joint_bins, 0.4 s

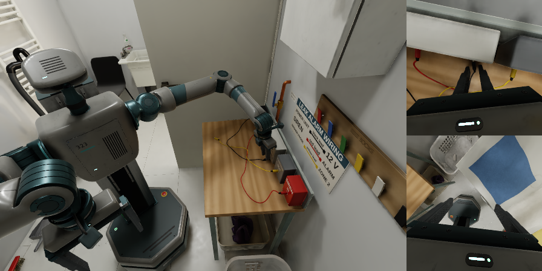R joints 115 30 -89 108 -65 95 -100, 512 -101 349, 0 0 -100, 0 -100 0, 128. L joints 50 88 -64 102 73 -76 88, 460 668 45, 7 20 -98, 94 -33 0, 26. Torso joints 622. Base. Camera 816 -8 848, -60 44 -66, 65 76 -8

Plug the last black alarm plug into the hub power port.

128 128 128 128 128 128 128 255 125 127 126 125 127 134 126 51 128 128 128 128
